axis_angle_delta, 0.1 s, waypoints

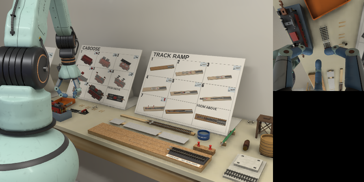R 328 226 85, 1 1 -100, 77 -64 0, 34, tips 0 -25 133, 22 13 133, -21 12 133. Base. Camera -399 -697 451, 76 58 -29, 60 -80 -2

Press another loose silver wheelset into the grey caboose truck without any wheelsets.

position: 8.2 -2.5 -2.6; rotation: -0.01 0.01 -1.00 19.3; gripper: 3.5; thumb: 0.0 0.0 0.0; index: 0.0 0.0 0.0; middle: 0.0 0.0 0.0
base: 0.0 0.0 0.0
